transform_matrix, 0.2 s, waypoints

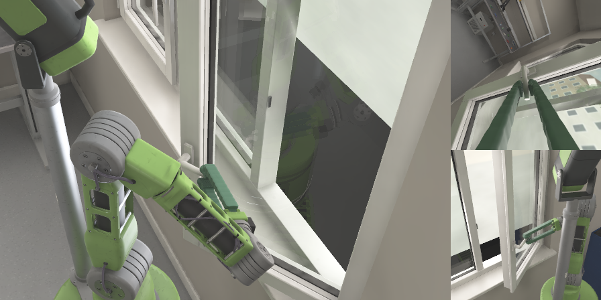R 347 84 1471, 18 96 -22, 28 16 95, 15. Camera -128 -816 2595, 35 61 -71, 88 -47 3
matrix: -0.943 0.281 0.179 0.347 0.231 0.164 0.959 0.084 0.240 0.946 -0.219 1.471; gripper: 0.015

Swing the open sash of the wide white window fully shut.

matrix: -0.926 0.291 0.240 0.371 0.291 0.145 0.946 0.099 0.241 0.946 -0.219 1.474; gripper: 0.000
